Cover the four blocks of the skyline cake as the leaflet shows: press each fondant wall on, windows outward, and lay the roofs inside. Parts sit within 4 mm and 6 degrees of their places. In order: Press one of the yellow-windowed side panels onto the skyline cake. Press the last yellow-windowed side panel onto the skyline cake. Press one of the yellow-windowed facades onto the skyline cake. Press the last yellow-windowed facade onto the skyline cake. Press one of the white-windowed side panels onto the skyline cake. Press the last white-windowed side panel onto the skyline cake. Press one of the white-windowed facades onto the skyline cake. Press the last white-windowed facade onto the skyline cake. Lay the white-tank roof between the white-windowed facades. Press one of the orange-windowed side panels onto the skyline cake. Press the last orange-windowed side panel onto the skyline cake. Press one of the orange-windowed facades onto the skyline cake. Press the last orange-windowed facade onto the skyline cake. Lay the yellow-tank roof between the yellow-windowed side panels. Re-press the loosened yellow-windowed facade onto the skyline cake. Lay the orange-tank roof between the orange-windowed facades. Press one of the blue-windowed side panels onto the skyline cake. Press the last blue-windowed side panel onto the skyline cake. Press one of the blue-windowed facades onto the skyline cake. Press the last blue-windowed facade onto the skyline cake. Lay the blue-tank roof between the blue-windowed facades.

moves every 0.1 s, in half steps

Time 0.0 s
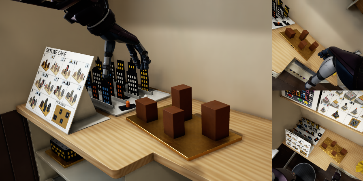C518 R489543430500600499581500559081t513490603i518589604m503590605r489590602l476588586e436484360

R499500502
hold
Ri501500500r500491501l500498501
Rm501500500r500464495l502480506
Ri502500500m502500500r502446473l505455497
Rr502457456l506449473
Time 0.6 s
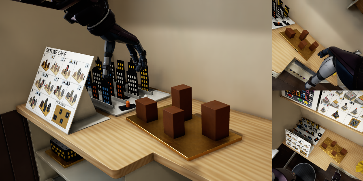C518 R489543430500600499581500559081t513490603i519589604m504590605r490553596l478565591e436484360

Rl503468461
Rl502490471
Rl500500486
Rt500501500i500499500m500499500r500501496
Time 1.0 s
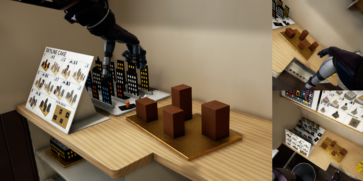C518 R489543430500600499581500559081t513489603i520589604m505590605r491533559l482532553e436484360

R512502500500508500500t500512501i500485501m500488500l500500497
R532506492500518500500t500512501
R552508486500530500500t500514501i500487500m500488500
R564510482500538500500t500513500i500489500m500488500
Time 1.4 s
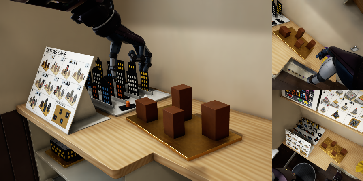C518 R494544428500600499587500550061t513502605i520574605m505578605r491534556l482532550e439485361

R570510484498540499500t500513500i500488500m500488500
R574510486498542499500t500513500i500488500m500488500
R576510490498540499500t500511500m500488500
R576512497500540500500t500508500i500495500m500495500
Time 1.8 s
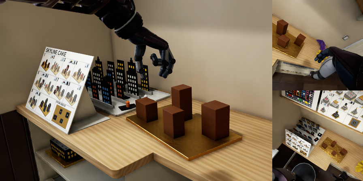C518 R508546425500600499597501525032t513517605i520560605m505563605r491534556l482532550e447488366

R578512501498538499500t500503500i500496500m500495500
R582512506499536497500i500499500m500498500r500500499
R584512507499534497500t500507498i500496499m500494498r500500498l501500499
R586512511498534499500t500501500i500499500m500499500r500500499l501500500
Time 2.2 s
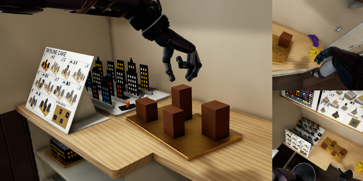C518 R524548426499600499600501501023t513522604i520557605m505557605r491534555l482532550e457493374

R591510514498534499500t500506498i500497499m500498499l500500499
R598510521498534499500t500498501i500501501m500501501r500500501l500500501
R604512523499536497500i500501500e565524595
R603512525499536497500t500497501
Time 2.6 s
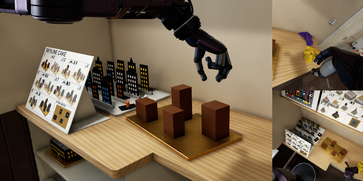C518 R543551429499600499598501478021t513523604i520556605m505557605r491534556l482532550e469499389

R596508522499532497500
R583506519498526499500
R556504513498518499500
R524500506
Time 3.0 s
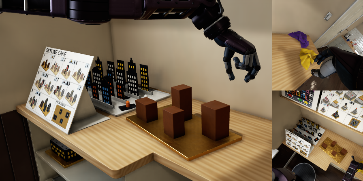C518 R560553433498600499592502461022t513522605i520556605m505557605r491534556l482532551e478501409

hold
R497498498499500497500
hold
hold
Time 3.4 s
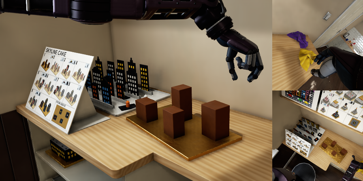C518 R561553433499600499592500460022t513522605i520556605m505557605r491534556l482532551e478502411

B500499505
B500497514
B501495523
B501493532
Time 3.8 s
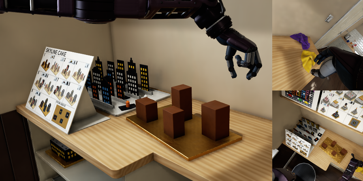C518 R562553439499600499593500463022t513522605i520556605m505557605r491534556l482532551e481502414

B501492540
B501490549
B502489556
B502487562
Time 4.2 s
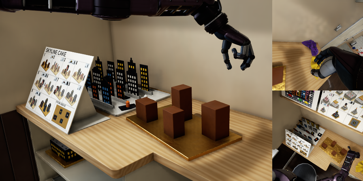C518 R565553463499600499597500476022t513522605i520556605m505557605r491534556l482532551e488502427

B503486568
B503485574
B503484578
B503483582
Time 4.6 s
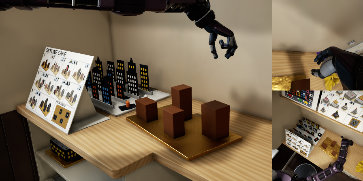C518 R563553501500600499600500498022t513522605i520556605m505557605r491534556l482532551e495502450

B503483582
B503483584
B503483584
B503483583
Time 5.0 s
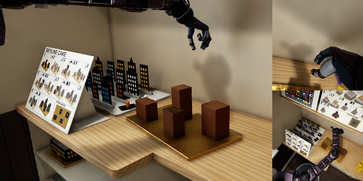C518 R553553538500600499598500519022t513522605i520556605m505557605r491534556l482532551e498502476

B503483581
R498498499 B503484576
B503485573
B503486569
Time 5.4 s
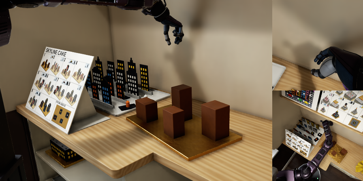C518 R531553578500600499590500544022t513522605i520556605m505557605r491534556l482532551e494502501

B502487563
B502489555
B501490548
B501492540
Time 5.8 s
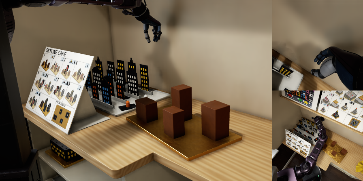C518 R511553601501600499581500558022t513522605i520556605m505557605r491534556l482532551e488502519

B501493532
B501495522
B500497513
hold
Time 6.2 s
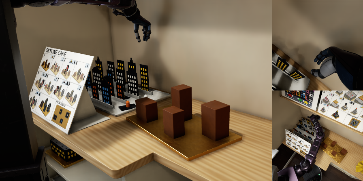C518 R501553610501600499577500564022t513522605i520556605m505557605r491534556l482532551e484502526

hold
hold
hold
hold
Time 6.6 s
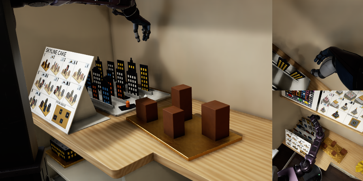C518 R501553609501600499577500564022t513522605i520556605m505557605r491534556l482532551e484502526

R498500498
R498510498e500514500
R498528498e500532500
R498544498e500548500
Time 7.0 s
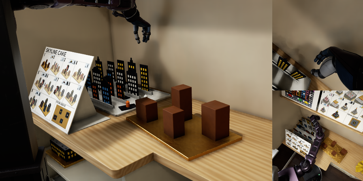C518 R501554609501600499577500564022t513522605i520556605m505557605r491534556l482532551e484504526

R498552498e500554500
R498554498e500554500
R498544498e500548500
R498528496e500536500
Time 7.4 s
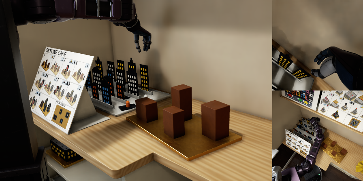C518 R501565609501600499577500564022t513522605i520556605m505557605r491534556l482532551e484514526

Re500518500
hold
hold
hold
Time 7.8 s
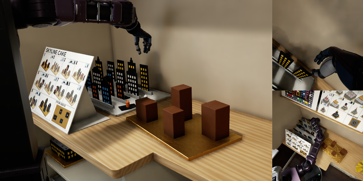C518 R501567609501600499577500564022t513522605i520556605m505557605r491534556l482532551e484516526

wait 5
R497496496
hold
hold
R496498498
hold
hold
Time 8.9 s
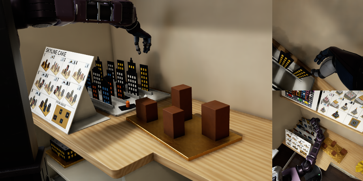C518 R501567609501600499577500564022t513522605i520556605m505557605r491534556l482532551e485516525

R498516496
R498534496
R499550494
R497556496
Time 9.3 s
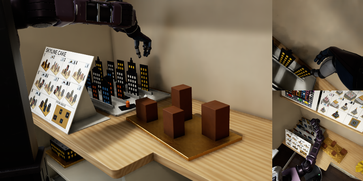C518 R501572609501600499577500564022t513522605i520556605m505557605r491534556l482532551e484519526

R498554496
R498546498
R498536498
R498526498
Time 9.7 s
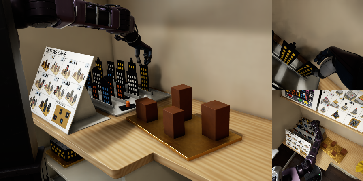C518 R501581609501600499577500564022t513522605i520556605m505557605r491534556l482532551e481523527

R496514498
hold
hold
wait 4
Rt500506500i500496500m500495500
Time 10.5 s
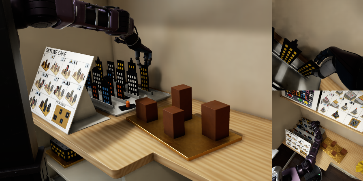C518 R501584609501600499577500564022t513522605i520556605m505557605r491534556l482532551e481524527

hold
Ri500496500m500494500
Rt500505500i500496500m500494500
Rt500505500i500496500m500494500
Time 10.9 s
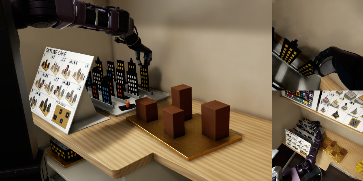C518 R501584609501600499577500564011t513528605i520552605m505551606r491534556l482532551e481524527

Rt500505500i500496500m500494500
Rt500505500i500496500m500494500
Ri500496500m500497499
Rt500500499i500495500m500500499
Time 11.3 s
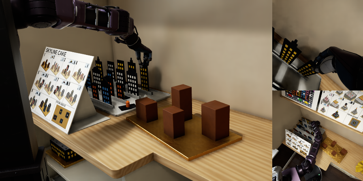C518 R501584609501600499577500564002t513532605i520547605m505545606r491534556l482532551e481524527

Rt500500499i500495500m500500499
Rt500506498i500499499m500496498r500500499l500500499
Rt501511497i499499499m500495498r500500497l500500498
Ri499500499l501500498
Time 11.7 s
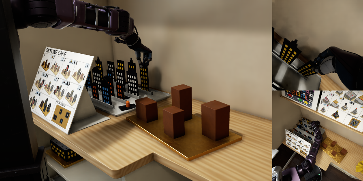C518 R501584609501600499577500564001t513532605i520546605m506545605r491534555l482533550e481524527

R498494498i499498499l501500498
R498476498502502500500t500508498m499495498r500500498l501500498
R500454498r500500498l500500498
R500444498502498500500e521468492
